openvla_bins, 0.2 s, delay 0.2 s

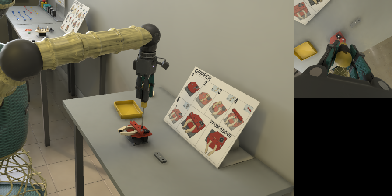R -9 -19 1328, -7 91 41, -40 35 -85, 31. Base. Camera 769, 7 -91 -41

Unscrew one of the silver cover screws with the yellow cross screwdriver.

128 128 127 123 203 162 2 128 128 128
